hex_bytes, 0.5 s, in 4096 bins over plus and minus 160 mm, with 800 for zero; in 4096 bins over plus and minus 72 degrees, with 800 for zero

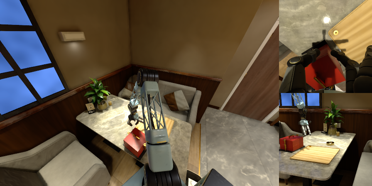R -68 920 728, 0 100 0, 95 0 31, 33, tips 0 -29 176, 30 125 157, 0 27 178, -30 125 157. Base. Camera 1090, 0 55 84, 100 0 0

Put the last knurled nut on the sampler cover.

A23A79BCC8067FC6E0C88800800800800800800800800800800800800800800800
